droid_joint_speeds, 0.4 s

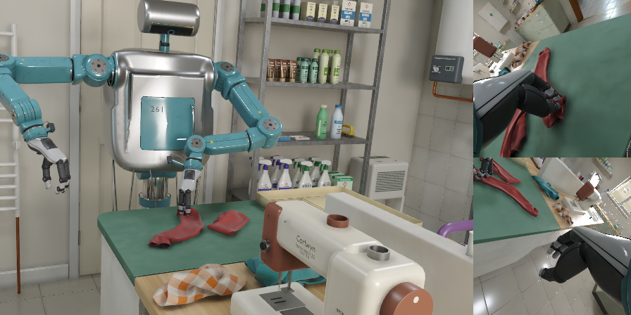R joints 27 89 -43 108 96 -36 -21, 407 -414 1002, 0 0 -100, 84 53 0, 35, tips 15 22 124, 21 72 126, 4 72 126. L joints 57 22 -99 112 13 -73 79, 356 -6 881, 0 0 -100, -91 42 0, 0, tips 14 -41 123, 24 -53 126, 3 -55 125. Torso joints 404. Base. Camera 1829 -558 1417, -88 43 -21, 43 90 7

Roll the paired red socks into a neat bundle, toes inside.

[0.00, 0.00, 0.00, 0.00, 0.00, 0.00, 0.00, 0.63, 0.000, 0.000, 0.000, 0.000, 0.000, 0.000, 0.000, 0.000, 0.000, 0.00, 0.00, 0.00, 0.00, 0.00, 0.00, 0.00, 0.60, 0.000, 0.025, 0.002, -0.001, -0.022, -0.003, 0.002, -0.021, -0.001, 0.000, 0.000, 0.000, 0.000]
